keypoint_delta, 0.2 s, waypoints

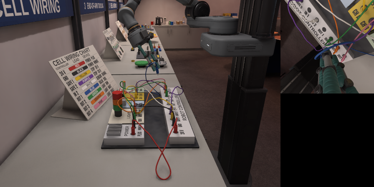R 69 290 1059, 46 84 -27, -88 47 -6, 16. Base. Camera 475, -1 37 93, 100 2 0

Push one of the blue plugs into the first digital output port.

R509505484496503505508494497
